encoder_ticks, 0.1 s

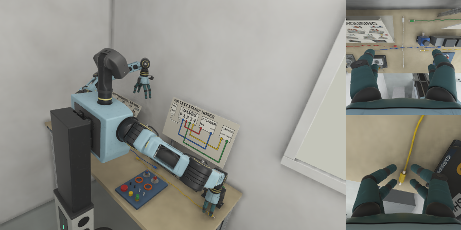R joints 49 87 -81 94 -95 59 171, 368 -498 31, 0 0 -100, 96 29 0, 27, tips 19 -21 131, 19 22 131, -19 23 131, -19 -22 131. L joints 104 46 -76 82 -83 115 -51, 504 262 406, 0 0 -100, 0 -100 0, 112, tips 19 66 131, 19 -66 131, -19 -66 131, -19 66 131. Torso joints 827. Base. Camera -400 -767 856, 72 57 -39, 66 -73 15
2611,3036,1129,3119,969,2719,3998,27,19,-21,131,19,22,131,-19,23,131,-19,-22,131,3235,2571,1183,2986,1109,3359,1472,112,19,66,131,19,-66,131,-19,-66,131,-19,66,131,827,0,0,2048

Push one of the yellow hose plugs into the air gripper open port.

2592,3039,1152,3122,969,2723,3998,27,19,-21,131,19,22,131,-19,22,131,-19,-22,131,3238,2569,1184,2982,1109,3362,1471,112,19,66,131,19,-66,131,-19,-66,131,-19,66,131,825,0,0,2048
